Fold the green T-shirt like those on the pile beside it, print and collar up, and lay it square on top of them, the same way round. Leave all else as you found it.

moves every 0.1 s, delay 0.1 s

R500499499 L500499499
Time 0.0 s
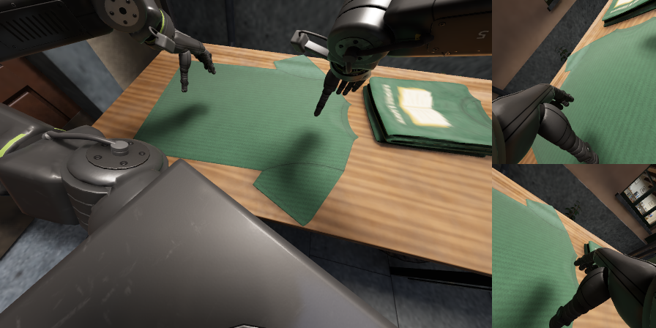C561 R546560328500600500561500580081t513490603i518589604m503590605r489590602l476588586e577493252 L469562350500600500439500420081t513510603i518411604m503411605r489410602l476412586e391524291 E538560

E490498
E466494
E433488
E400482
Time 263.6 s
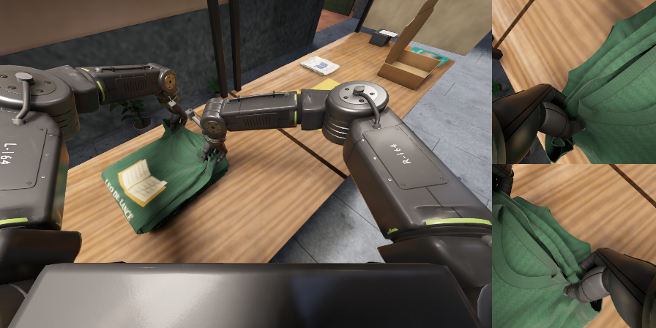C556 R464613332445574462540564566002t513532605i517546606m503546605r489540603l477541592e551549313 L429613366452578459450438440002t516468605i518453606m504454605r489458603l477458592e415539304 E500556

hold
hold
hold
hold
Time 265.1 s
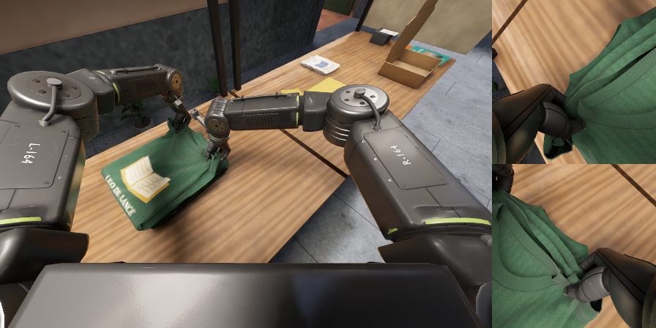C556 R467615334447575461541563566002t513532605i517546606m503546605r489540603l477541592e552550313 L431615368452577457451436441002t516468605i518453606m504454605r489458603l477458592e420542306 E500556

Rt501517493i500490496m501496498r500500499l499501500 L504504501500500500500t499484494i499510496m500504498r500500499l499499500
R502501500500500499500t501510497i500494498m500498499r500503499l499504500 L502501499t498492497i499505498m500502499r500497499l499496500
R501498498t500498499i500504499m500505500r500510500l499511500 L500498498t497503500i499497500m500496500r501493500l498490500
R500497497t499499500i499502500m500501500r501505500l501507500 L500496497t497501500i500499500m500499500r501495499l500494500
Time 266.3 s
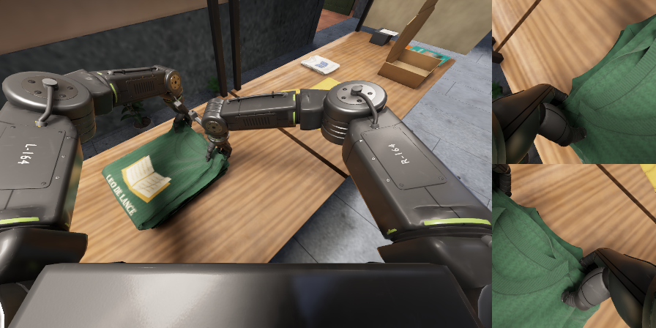C556 R469615335453581466547557568021t512522605i517556605m503556605r490556602l477557592e550549313 L433616369457581461447442438021t512477604i518444605m503444605r490443602l477442592e419542306 E500556

R507499504507502490500t500494500i500506500m500506500r500506500l500506500 L507498503508500491500t500506500i500494500m500494500r500494500l500494500
R507498504508502489500t500499500i500502500m500502500r500502500l500501500e483485499 L506498504509500490500t500501500i500499500m500498500r500499500l500499500
R507498504509501488500t500494500i500505500m500505500r500505500l500506500e484486498 L506498504510500489500t500506500i500494500m500494500r500494500l500494500
R506497505510501487500t500499500i500501500m500502500r500502500l500501500e484494498 L506498504511501488500t500501500i500498500m500498500r500498500l500498500
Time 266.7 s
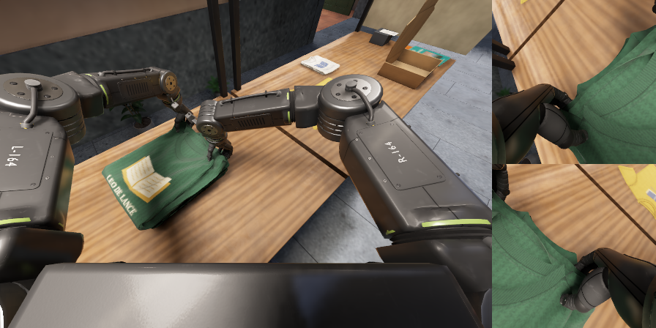C556 R471616337461588473554546570030t512519605i517561605m503561605r490561602l477562592e546546312 L435616371465588469442453434030t513481604i518439605m503439605r490439602l477438592e415542304 E500556

R506498504510502487500t500494500i500505500m500506500r500505500l500506500e486503498 L506498503511501488500t500507500i500494500m500494500r500494500l500494500
R505497504510502487500t500499500i500501500m500503500r500502500l500505500 L505497503511501487500t500501500i500499500m500498500r500498500l500497500
R504498503510502487500t500494500i500505500m500505500r500505500l500506500e479493496 L505497503511500487500t500507500i500495500m500495500r500495500l500494500
R504497503509501486500t500499500i500501500m500501500r500501500l500505500e474484494 L504497502511500487500t500501500i500499500m500498500r500499500l500494500
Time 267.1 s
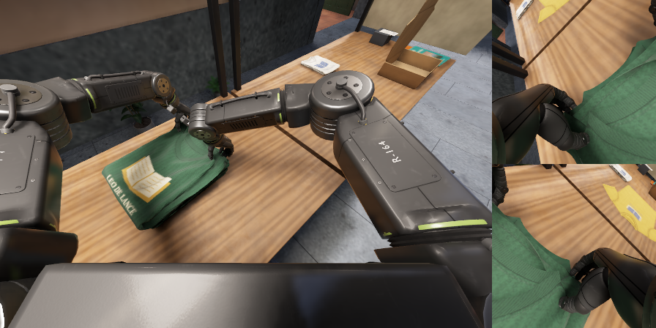C556 R473615339473595483561530574038t512515605i517565605m503566605r489565602l477568592e542544312 L437615373476595480436469430039t512486604i518435605m503434605r490434602l477432592e409542301 E500556

R503496502509501486500t501494500i500506500m500504500r500505500e468478492 L503496501511500487500t500506500i500494500m500495500r500495500
R503495501509501485500t501498500i501500500m500501500r500501500l500504500e466476489 L502495501511500487500t500502500i500499500m500498500r500499500l501498500
R502494501509501485500t500494500i500505500m500505500r500505500e463478487 L502494500511500487500t500506500i500494500m500495500r500494500l501498499
R502493500508501485500t500490500i500509500m500509500r500509500l500506498e462480485 L502493500510500487500t500510500i500491500m500491500r500490500l500494498
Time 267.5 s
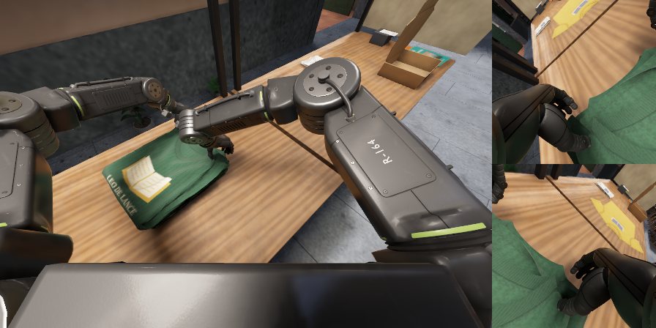C556 R474615340487599493565514575045t513511605i518568605m503569605r489569602l476574592e534539310 L438615375489599491433486427047t512490605i518431605m503430605r490430602l477426592e403544297 E500556

R501494500507501489500t500489500i500511500m500511500r500511500l500506498e469483486 L502494499508500490500t500510500i500490500m500490500r500490500l500493497
R501496500504500493500 Lm500493500
L501497499
R502498500l500502499
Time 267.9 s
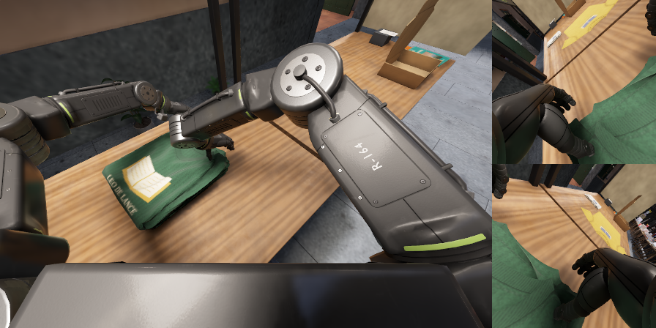C556 R475614341499600499566501575066t513500605i518579605m503579606r489580602l476580590e524532306 L439613375499600499432499427067t512500605i518421605m503421605r490421602l477422591e398546293 E500556

hold
hold
R499502499501500501500 L499502497
R498505499501499502500e501508502 L498505496499501501500
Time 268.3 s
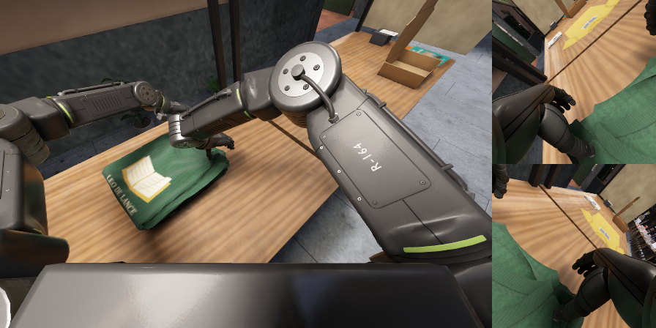C556 R475613341500600500566501575068t513499605i518579605m503580605r489580602l477579590e523532305 L439613375500600500432500427068t512501605i518421605m503420605r490420602l478422591e398546293 E500556

R497508499501498503500e504513504 L498508495
R498509499501498504500e505514505 L499509496498501502500
R499509500501498504500e506514505 L500509496
R500509500e506513504 L500509497
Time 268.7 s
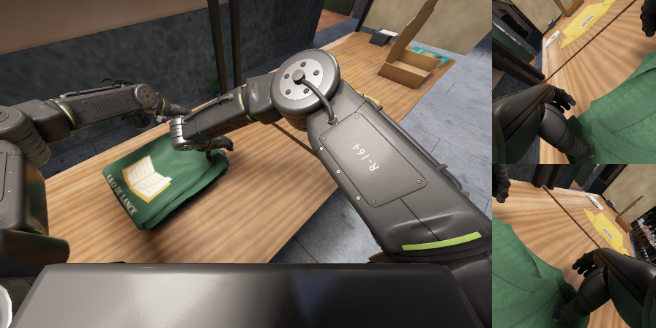C556 R474616341497600500565502576068t513499605i518579605m503580605r489580602l477579590e524534306 L438616374499600498431498427068t512501605i518421605m503420605r490420602l478422591e398547293 E500556

R501509500501499502500e505515504 L500509498
R501510499e504515503 L501510499
R501510499e502514502 L501509499
R502509500 L502508499t501500500
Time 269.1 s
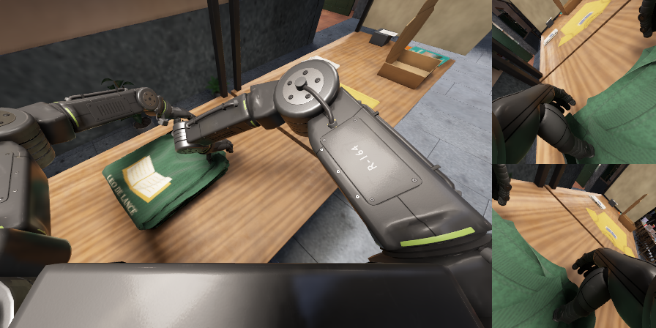C556 R473619342495600501564503577068t512499604i518579605m503580605r489580602l477579590e526538308 L438619374498600498431497427068t512501604i518421605m503420605r490420602l478422591e398549294 E500556

R502508501 L502508500
R502508502 L502508501
R503507502 L503507503t503498501
R504507503t500504501 L505507503t504497501
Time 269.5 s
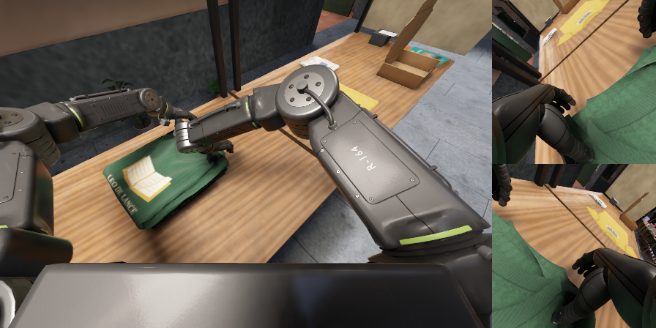C556 R473620343493600500564504577071t513496604i518579605m503580605r489580602l477579590e526540309 L438619375497600497431496428071t510504604i518421605m503420605r490420602l478422591e399550295 E500556

R505507503 L506507504t504495501
R505506504t500507501 L507506504t504493501
R505506504t500509501e502507501 L507506504t505491502
R506506504t499511502 L508505505t505489502
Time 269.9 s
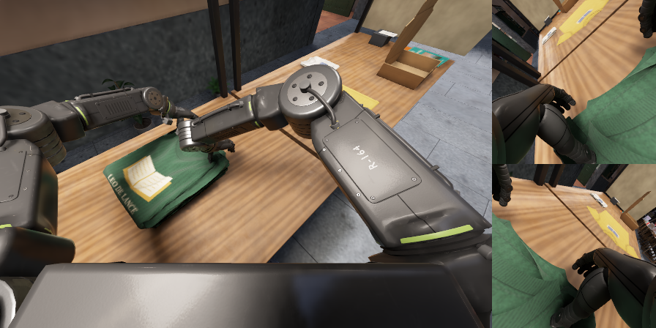C556 R475620344493600500564505577074t513493603i518579605m503580605r489580602l477579590e528541310 L440620377497600497431495428074t511507603i518421605m503420605r490420602l478422590e401550297 E500556

R507506505t499513502 L508505505t504488502
R507505505t499514502 L508505506t504485502
R506505504t499517502 L506504504t503484502
Rt499519502 L505504503t503482502
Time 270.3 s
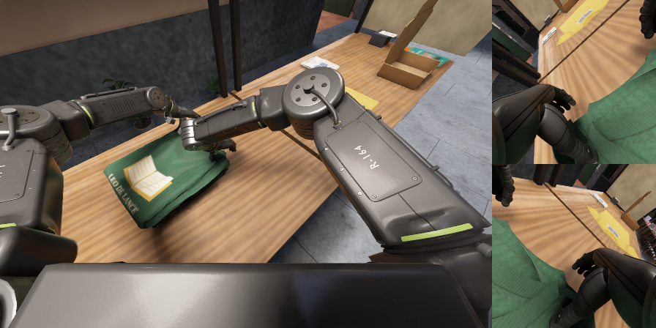C556 R476620345493600500564505577076t513491603i518579605m503580605r489580602l477579590e530542310 L441620378497600497431495428075t514508603i518421605m503420605r490420602l477421590e403551298 E500556

Rt499520502 Lt502481501
Rt499520501 Lt502480501
Rt499521501 Lt501480501
Rt499521501 Lt501481501
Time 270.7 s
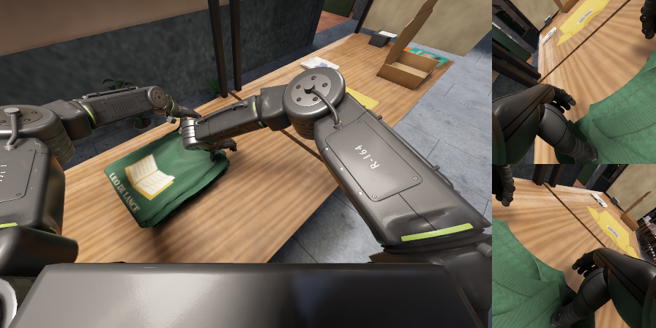C556 R476620346493600500564505577072t513494604i518579605m503580605r489580602l477579590e530542311 L442620379497600497431495427071t514504604i518421605m503420605r490420602l477421590e404551299 E500556

Rt498521500 Lt501481500
Rt498521500 Lt501481500
Rt498521500 Lt500480500
R503504502t498520500 L502504501
R502503501 L502502500
R501501500t498519500 L501501500
R501500500 L501500499t500484501
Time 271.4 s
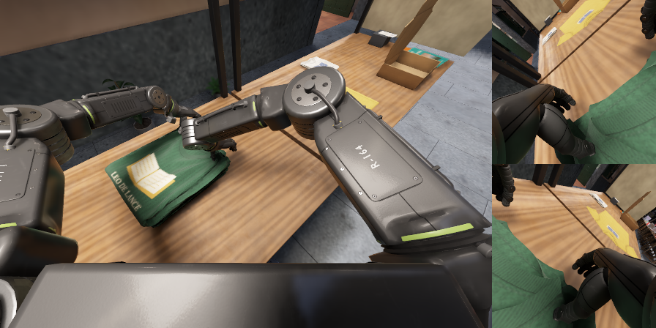C556 R476620345493600500564505577067t513500604i518579605m503580605r489580602l477580590e530542311 L442620378497600497431495427066t514499604i518421605m503420605r490420602l477420590e404551299 E500556

hold
Lt499487501
Rt500512500 L501501499t499491500
Rt500509501 Lt499493500
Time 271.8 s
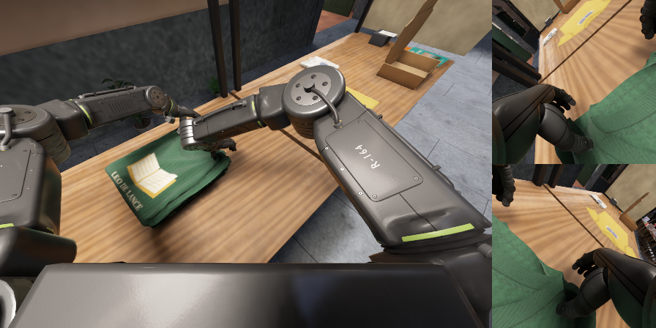C556 R476619345494600500564504577060t511507605i518579605m503580605r489580602l477580590e530541310 L442619378497600497431496427060t513494605i518421605m503420605r490420602l477420590e403550298 E500556

R502502500t500507501 Lt499495500
Rt500506501 Lt499497500
Rt501504500 Lt499498500
R502502501t501503500 L502501501t499499500
R502501501t501502500 L503501501t499500500
R503500501t501501500 L504501502t499501500
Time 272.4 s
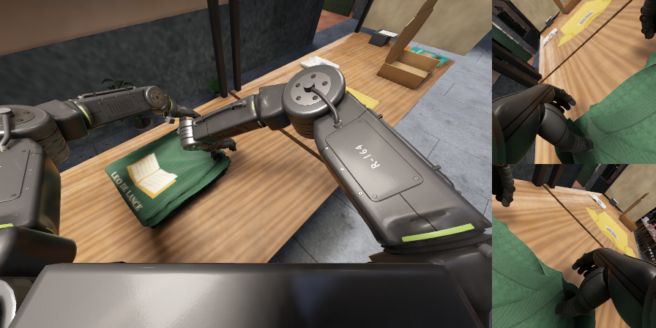C556 R476619345494600501564503577062t512505605i518579605m503580605r489580602l477580590e530541310 L441619377498600497431496427061t513495605i518421605m503420605r490420602l477420590e402550297 E500556

R503500502t501501500 L504500502t498501500
R503501502t501500500 L504500502t499501500
R503500502t501500500 L504500502t499501500
R503500501t501500500 L504500502
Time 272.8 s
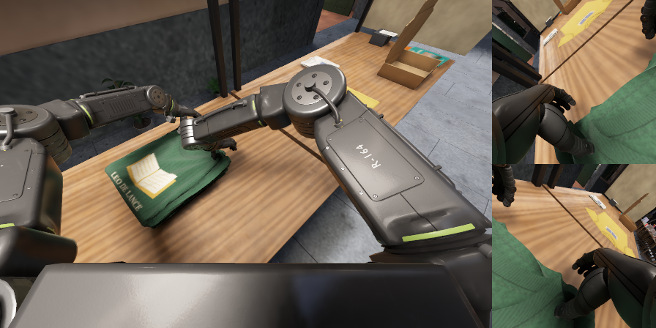C556 R476619345494600501564503577064t512503605i518579605m503580605r489580602l477580590e530541309 L442619378498600497431496427066t513499605i518421605m503420605r490420602l477420590e403550297 E500556

R504500501t501500500 L504500502
R504500502 L505500502t499499500
Rt501501500 L505500502
R503500502t501501500 L505500502
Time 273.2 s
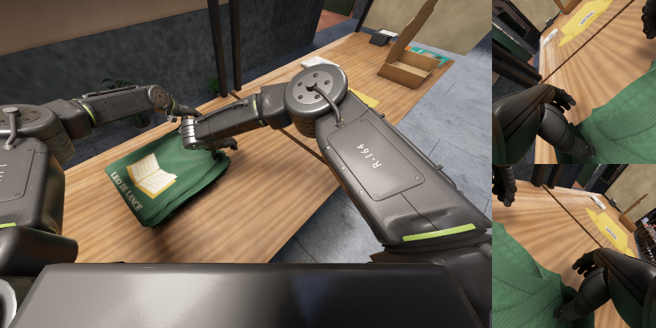C556 R477619345494600501564503577067t513500605i518579605m503580605r489580602l477580590e531541309 L443619379498600497431497427068t512501605i518421605m503420605r490420602l477420590e404551298 E500556

R503500502 L505500502
R504501501 L504500502t499497500
R504501501 L504500502t500496500
R504500501 L504500502
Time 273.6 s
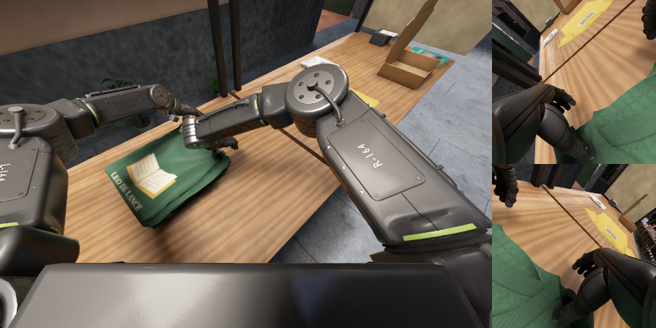C556 R478619346494600501564503577069t513498604i518579605m503580605r489580602l477580590e531541309 L445619380498600497431497427069t512502604i518421605m503420605r490420602l477420590e405551299 E500556

R503500502t500504501 L505500501
L504500501
Rt499505501
Lt500497501
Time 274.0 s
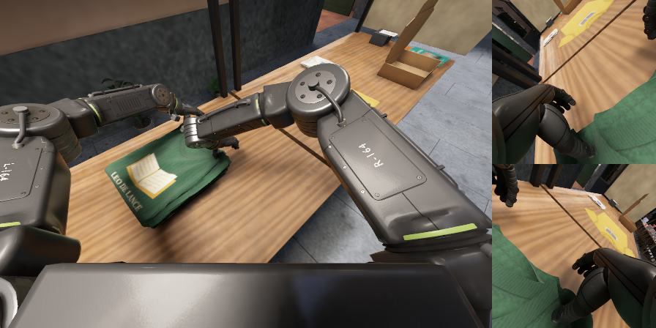C556 R478619347494600501564503577070t513497604i518579605m503580605r489580602l477580590e531541310 L445620380498600497431497427068t512501604i518421605m503420605r490420602l477420590e406551299 E500556

hold
R502500499 Lt501497501
Rt499505501
Rt499506500
hold
L501499499
R501497499 L501497498
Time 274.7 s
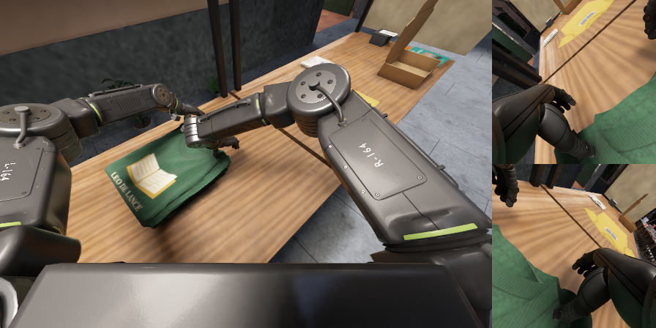C556 R479619347494600501564503577067t512500604i518579605m503580605r489580602l477580590e532541310 L446619381498600498431497427068t512501605i518421605m503420605r490420602l477420590e406551300 E500556

R500494499 L500494498
R499492498 L499492497t501497500
R498493497t500501501 L497492496
R497495495t500499500e496496498 L494494493t500501500
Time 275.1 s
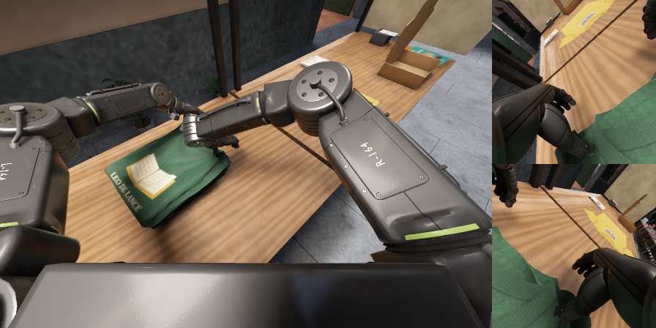C556 R478618346494600501564503577064t512503604i518579605m503580605r489580602l477580590e532540309 L445618380498600498431497428065t513498605i518421605m503420605r490420602l477420590e406550299 E500556

R495497493t500497500e492496497 L490496490
R494498491t501497500e492497497 L488497487t500503500
R494499491e492497497 L488498487
R495500492 L490500488
